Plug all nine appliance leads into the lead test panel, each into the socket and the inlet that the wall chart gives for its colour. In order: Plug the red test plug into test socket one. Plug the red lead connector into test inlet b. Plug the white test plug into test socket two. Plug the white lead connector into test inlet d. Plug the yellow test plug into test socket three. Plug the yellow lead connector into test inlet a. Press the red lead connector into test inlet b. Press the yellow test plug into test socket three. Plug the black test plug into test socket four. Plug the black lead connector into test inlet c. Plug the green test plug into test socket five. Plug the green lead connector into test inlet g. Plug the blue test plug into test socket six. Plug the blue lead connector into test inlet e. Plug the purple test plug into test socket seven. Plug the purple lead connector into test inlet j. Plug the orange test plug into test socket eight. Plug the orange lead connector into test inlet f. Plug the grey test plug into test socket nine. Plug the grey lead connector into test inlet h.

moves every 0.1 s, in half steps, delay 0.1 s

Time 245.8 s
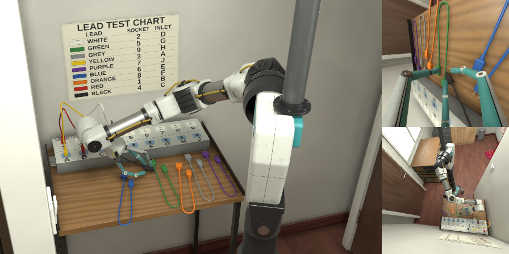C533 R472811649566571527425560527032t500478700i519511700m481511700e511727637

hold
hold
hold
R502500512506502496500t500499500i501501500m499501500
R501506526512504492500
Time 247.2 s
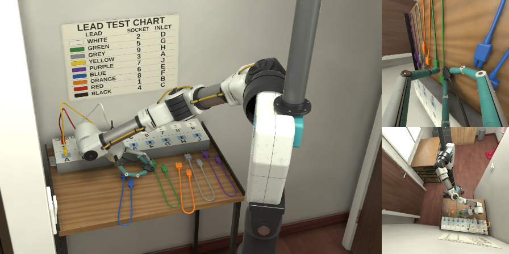C533 R472817657570565530428561533032t500477700i519509699m480512700e505729630

Ri503505501
R506500498t500506500i496500501m505497500
R508500496t500511500i492497501m510494500
R510500496t500506498i494498499m507496498
Rt500509496i487493495m514492494
R506496496t500514494i478489490m522488490
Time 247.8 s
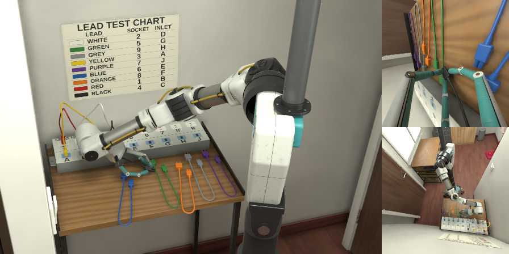C533 R472818657570565530428561533020t500486699i515507700m484508700e506730630

R504492494t500513495i477490490m523489490
R502484492
R502474490500500502500t500507497i477491490e500484516
R494454486498496506500t500506498i476491490m520495492e507460540
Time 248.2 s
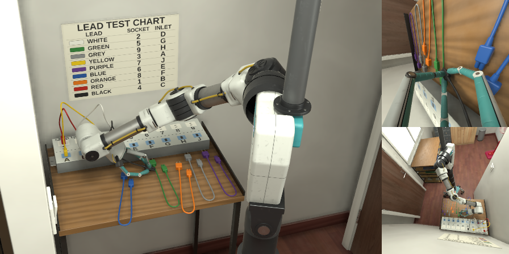C533 R473817656570565530428561533010t500493695i514504698m488503697e506730631

R481428478494492514500e514430566
R467410473489486526500m521496492e522408584
R457406471483480536500e532396589
R453414469477476545500m522496492e544402585
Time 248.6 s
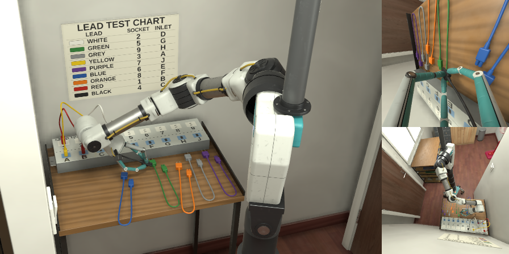C533 R469808654564570531423557529010t500493695i514504698m488503697e509720640

R451426469475474547500
R447438473475474549500i476492490m523497492
R444448481475472551500
R444460487475472551500
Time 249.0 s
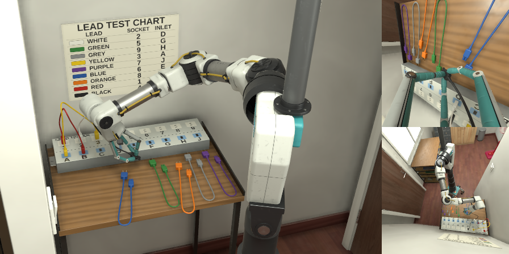C533 R460797649539588529408537510010t500493695i514503698m487503698e517706653

R446468493477472551500i475493490m524496491
R448478497477472551500i474494490
R450486503477472551500t500504499i474495490
R452494509475472551500
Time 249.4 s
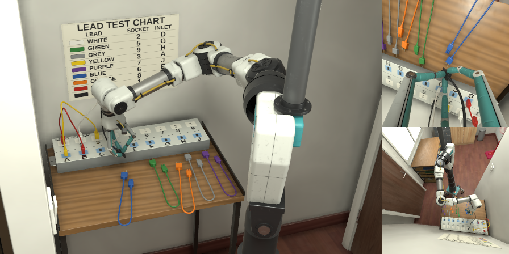C533 R448792647508598520401510491010t500494695i515502698m488505698e528701661

R454496517475472553500i474496491
R455500533477472551500
R455502553479474546500
R460510575485480538500i473496490
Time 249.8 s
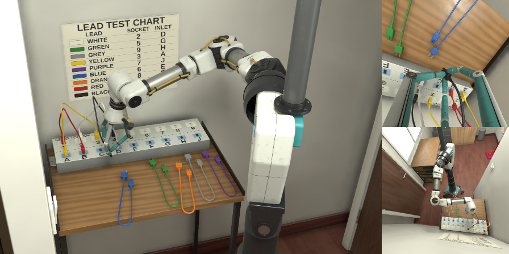C533 R438792649478597504405480476010t500494695i515503698m488505698e541698666

R466516595489486528500m524495491
R472520597t500503499i473497490
R476522587t500509497i475491491m523489491
R479522564
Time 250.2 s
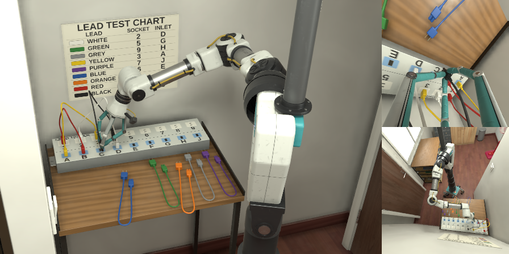C533 R430795662462592494413462470010t500494695i515503698m488505698e545697667

R483520546
R491514528t500509497i474491490
R496506514
hold
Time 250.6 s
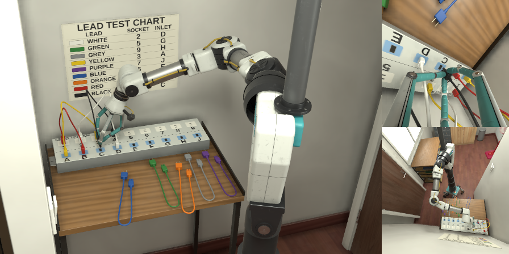C533 R427799672461592493413461470009t500495695i515503698m487504698e542700666

Rm524489490
R502498498
hold
hold
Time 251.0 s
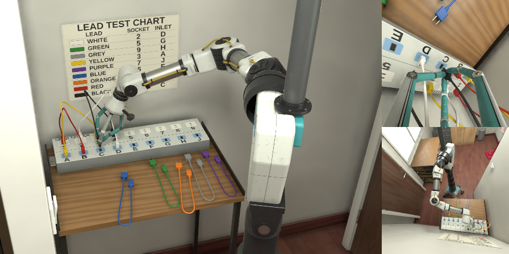C533 R426799672461592494413461470009t500495695i514503698m487504698e541700666

hold
R502504498498502502500
R502512498496504502500
R502518496496506502500
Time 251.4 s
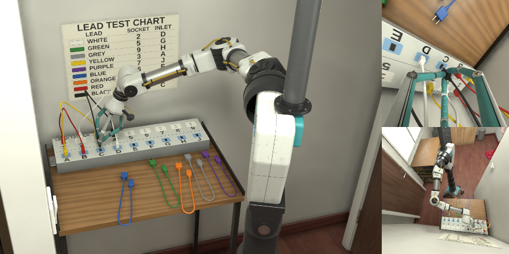C533 R426800673460592494413460470009t500495695i514503698m487504698e541700666

R502518496496506500500
R504514496496504500500
R506508496
R504506498
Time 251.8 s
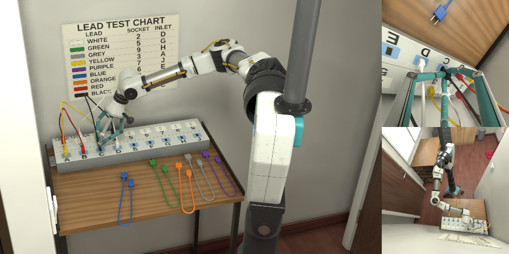C533 R426803672460591493412460474009t500495695i514503698m487504698e541701665

R504504498
R502504498
R502506496
R502508496
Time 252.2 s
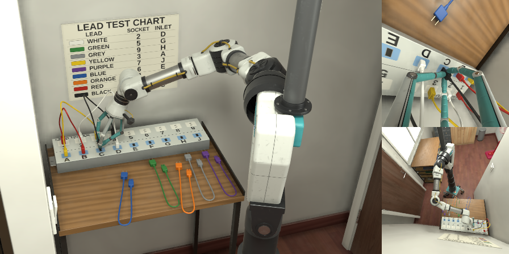C533 R426804672460591492412460474009t500495695i514503698m487504698e541702665

R502510496
hold
hold
hold
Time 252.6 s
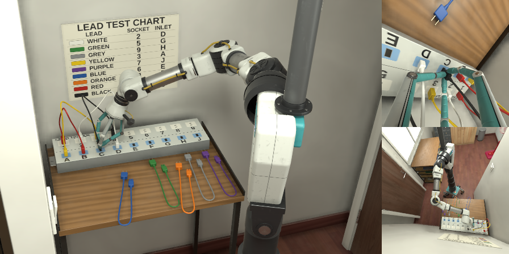C533 R426804672460591493412459474009t500495695i514503699m487504698e540702665

R500506496502500494500
R498506496504500486500
R496504496506500480500
R498502496507500476500
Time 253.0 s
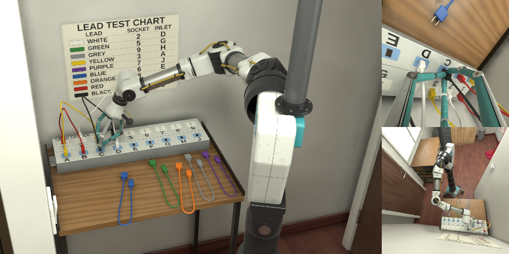C533 R426804672464593494411463474009t500495695i514504699m487504698e539703664

R498500496507500476500
R498498496507500478500
R500498496506500484500
hold
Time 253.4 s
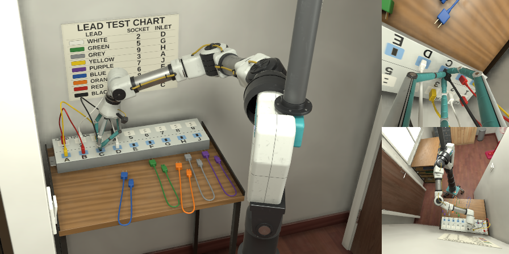C533 R427805672475597498407476473009t500495695i514504699m487503698e532704662

hold
hold
R504500498502498492500t500512495i470487487m528488488
R504500496504498488500t500516493i466485484m533485485
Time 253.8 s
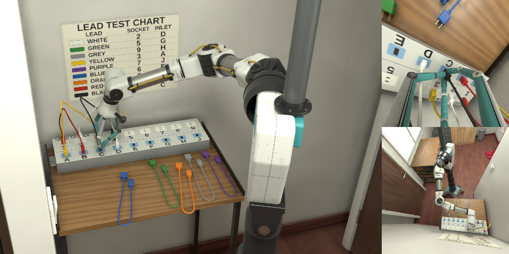C533 R427805672478597499406478473009t500495695i514504699m487503698e530704661

R502506496504500488500t500517493i465484484m534485484
R504512498i465484483
R506516498
R506522500m534484484
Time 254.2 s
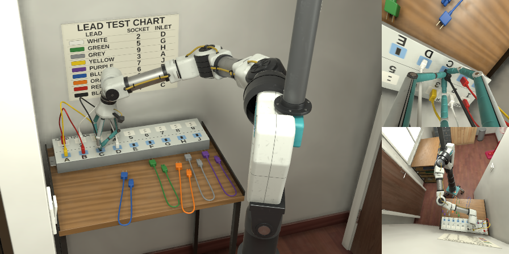C533 R427805672482598500405483472008t500496695i514504698m487504698e527705659

R504526500
R504528500
R504530500
R502528498
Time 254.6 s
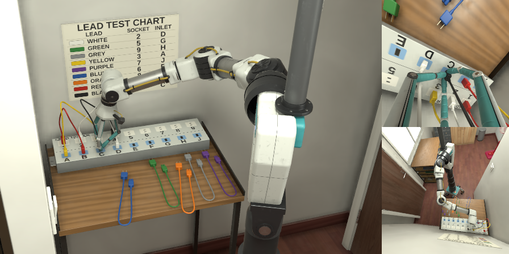C533 R427807673482598501405483473008t500496695i514503698m487503698e526706659

R502528498
R502526498
R502516498
R502504498
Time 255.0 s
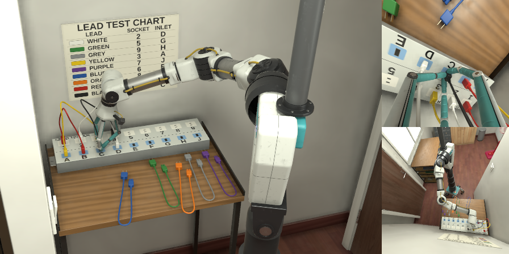C533 R427807673482598501405483473007t500497694i514502698m487503698e526706658

R502498498
R504494498
hold
hold
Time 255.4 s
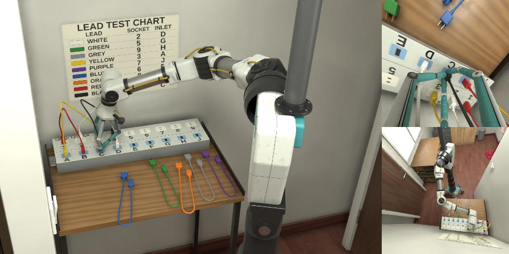C533 R427807673483599500405484473007t500497695i514502698m487503698e526706659

R502498496
R502500496
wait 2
R500500496t500512495i468487486m531487486
R498500494t500501500i481495494m518494494
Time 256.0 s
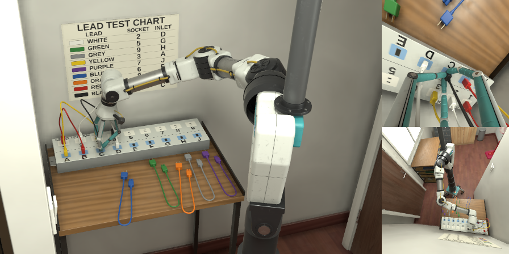C533 R427807673483599501405484473007t500497695i514502698m487503698e527706659

R498498494t500489504i497504500m502503500
R500494494t500485504i502507501m497506501
R502484496t500485504i503508501m497508501
R506466498t500489502i502507501m498507501
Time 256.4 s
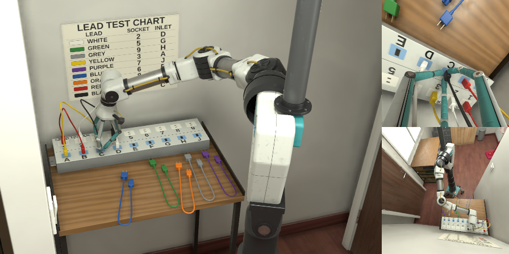C533 R427807672483599501405484472020t500485698i515507699m484507699e527706659

R512442498i501502501m499504501
R516422498t500497501m500500501e518464520
R518400496t500500501i500499500m501498500e523458521
R518388496t500502500e525454521
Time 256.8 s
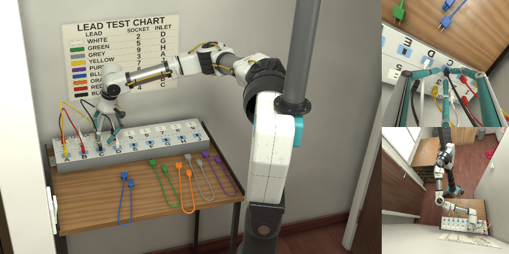C533 R428798672483599501405484472030t500476701i517511700m483511700e529702661

R516392498t500504499e522460517
R514410502e514466514
R508440502i500499500e506482506
Rt500501500
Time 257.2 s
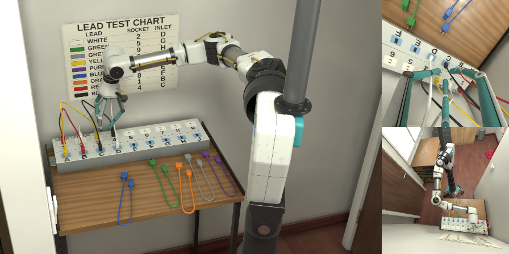C533 R431782673483599501405484472026t500480700i517510700m484510700e534695665

hold
hold
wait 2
R504460498t500498500i501501500m498501500
R504420500t500494500i505504500m494503500
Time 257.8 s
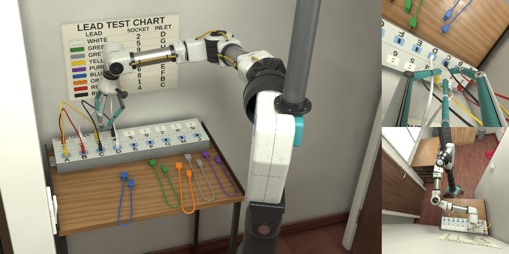C533 R431780673483599500405484472025t500481700i517509700m484510700e535694665

R506374504
R514354504502498500500i504502500
R538354501508488496500
R570372496516478494500
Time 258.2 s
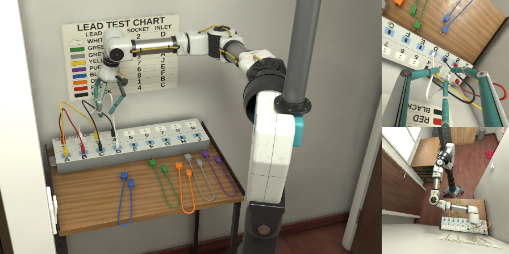C533 R431764674483599501405484472038t500475700i522513700m478513700e537689667

R604422488530460489500
R626474481540446485500
R629522473548436483500
R619548469552432481500
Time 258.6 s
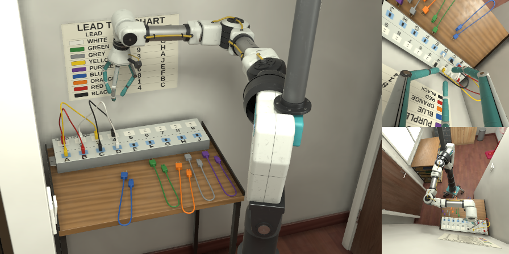C533 R446748674486598512412493453038t500475700i522513700m478513700e548683670

R601560468552430481500
R583566470552430481500
R567574472552430481500
R557584475552432481500
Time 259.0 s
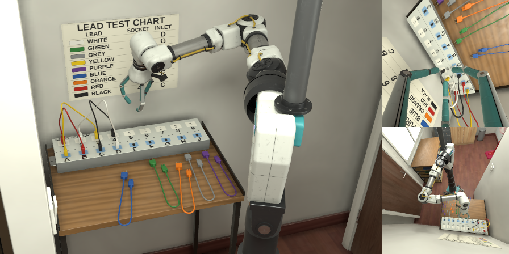C533 R463757672486592535437519425038t500475700i522513700m478513700e561681671

R549592475552430483500
R545598475552430483500
R541606475552430483500
R539614475552430483500
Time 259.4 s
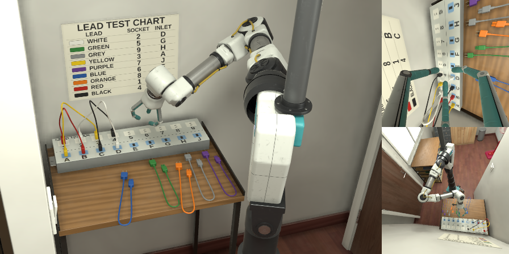C533 R471771670477581554473548417038t500475700i522513700m478513700e564684671

R535626477552430483500e488552494
R532636483552430485500e480562490
R524642489550432485500
R516642496544438487500
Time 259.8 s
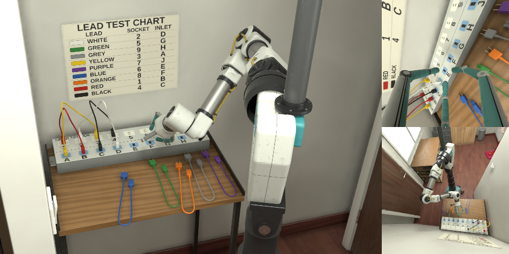C533 R476790667460566564510572432038t500475700i522513700m478513700e562693670

R510622498536450489500
R506594500524464491500
R504556498514480496500
hold
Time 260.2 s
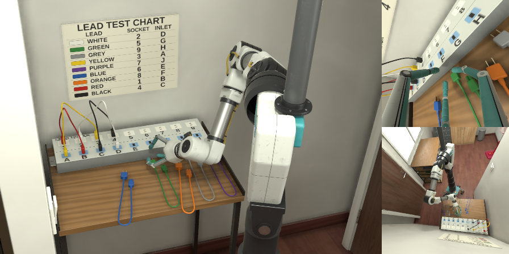C533 R477811667445555563532584456038t500475700i522513700m478513700e557705667

hold
hold
hold
R498510502500504500500
R494520502500506500500
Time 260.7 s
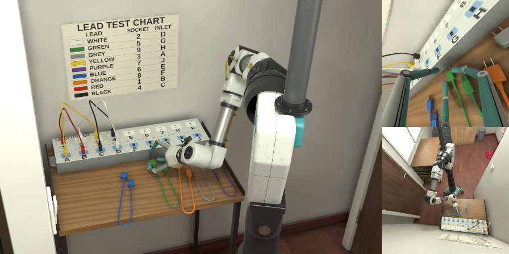C533 R477814667443554562535584459038t500475700i522513700m478513700e556707666

R494524502500506500500
R494518500
hold
hold
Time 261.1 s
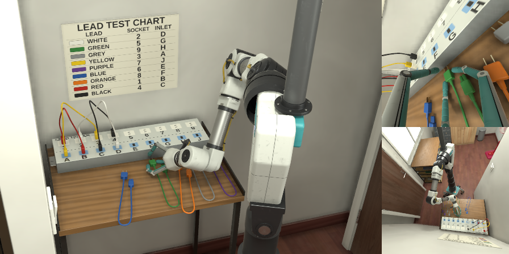C533 R476818668445554564534584458038t500475700i522512700m478512700e554710665

R502500498
Ri500502500m500502500
hold
Ri500503500m500503500
Rt500507500i495499500m505499500
R502500496t500511499i490496500m510496500
R504500496t500505499i493498499m507498499
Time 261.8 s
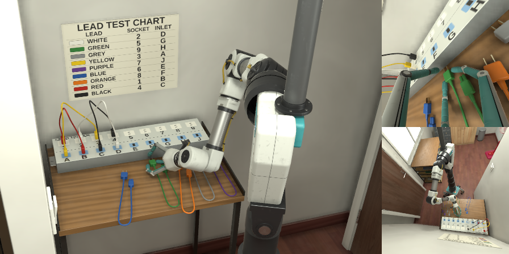C533 R476818668445554564534584458035t500477700i522511699m479511699e554711665

Rt500509496i486493495m514493495
R502498496t500513494i478489491m522489491
Rt500514494i476489490m523489490
Rt500508497
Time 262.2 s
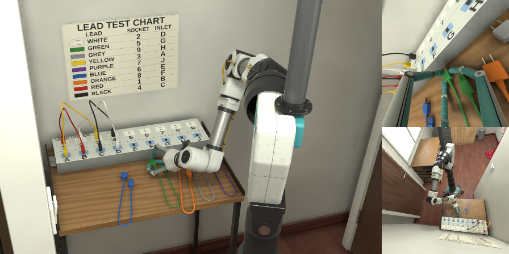C533 R476819668445554564534584458017t500491696i517505698m483505698e554711665

Rt500506498
hold
Rm522492492
R502496498
R502494496
R504486494i476493491
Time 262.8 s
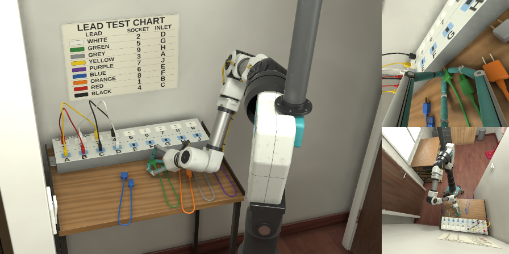C533 R476819668445554564534584458016t500492695i517505698m484505698e554711665

R506476492
R506456484500502500500
R505436470500508500500m523493492
R497422452498516500500
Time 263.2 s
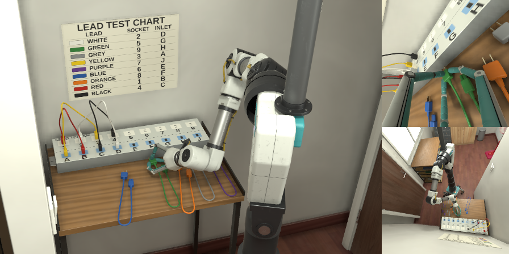C533 R476816667445554564534584458016t500492695i517505698m484505698e555709665

R484420432492526500500e472498497
R468426423486536498500
R456434419478544499500
R448440421474548501500t500506499
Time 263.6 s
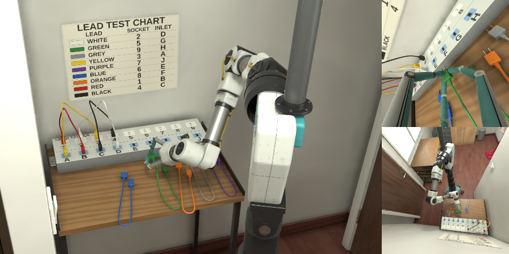C533 R475804658453557568528582451016t500492695i517505698m484505698e552708665

R440440427470548503500
R435438439466542507500i475494491
R429434458462534509500
R435440475462530517500
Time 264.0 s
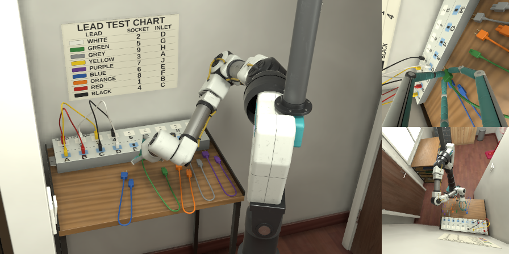C533 R467795646471568568512573432015t500492696i517505698m484505698e541712662

R446450491465530527500t500505498
R460462503467534535500
R470470509469538539500m524493491
R478474511469540541500
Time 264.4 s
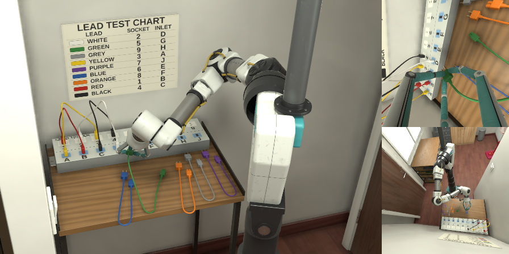C533 R457788643473577557490557418015t500492695i517505698m484505698e539708663

R480478512471542541500
R482480514469542539500
R484482518469542537500
R487482522467540537500
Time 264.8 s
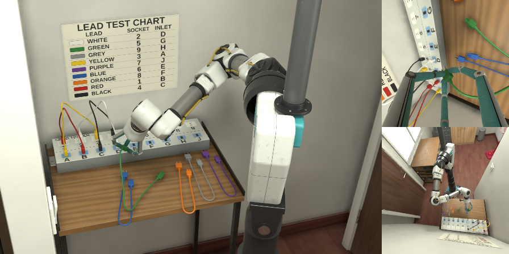C533 R453785645468580550460537416015t500493695i517505698m484506698e544706665

R487482524467540537500i474495490
R489484526467540535500
R489484526465542533500
R491488530463542533500
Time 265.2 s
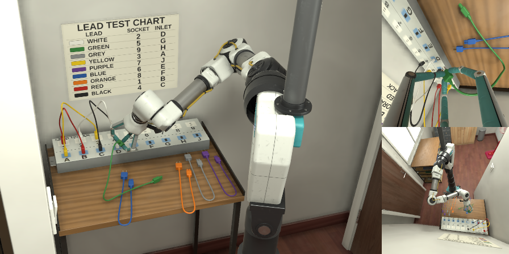C533 R450782648462582543436510424015t500493695i517505698m484506698e550701667

R493488532461542531500
R497492536459540529500m524493491
R497490540459540527500
R497492546457538527500
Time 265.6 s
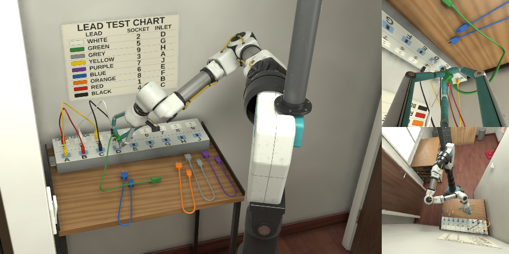C533 R448781653457584534420483443015t500493695i517505698m484506698e557695669

R497492550455538525500
R499496560452536521500
R502500572452536519500i474495490
R502504586458524513500
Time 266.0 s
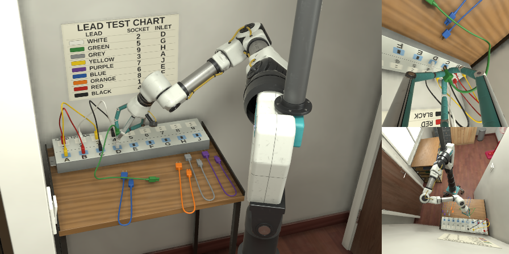C533 R447781661452585523414460469015t500493695i517505698m484506698e564688671

R502506596470506509500i474496490m524494491
R506510602482486504500t500504499
R510514600492474502500
R516520600498470502500
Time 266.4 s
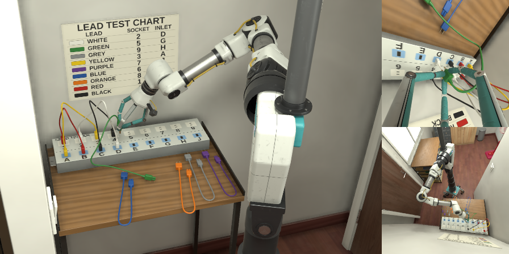C533 R447783675449586509414451484015t500493695i517506698m484506698e568682671

R518528598500472502500i473496490
R518538594500476502500
R518548588500482500500m525494491
R518552572502486500500
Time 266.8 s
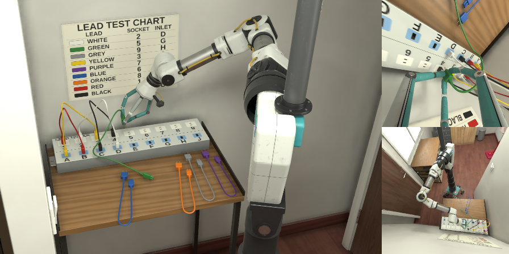C533 R449788692447585500418449472015t500493695i516506698m484506698e567682671

R515552552
R515546532
R510538516
R508526506t500503499
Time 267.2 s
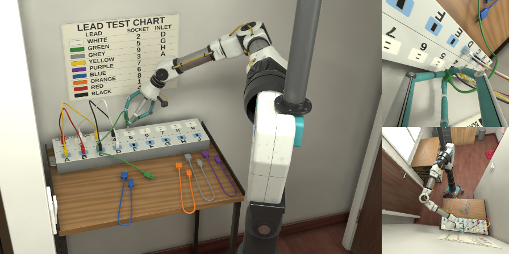C533 R451797702447585496421449467015t500493695i516506698m484506698e563688671

hold
hold
Rm525495491
R502498496500502500500
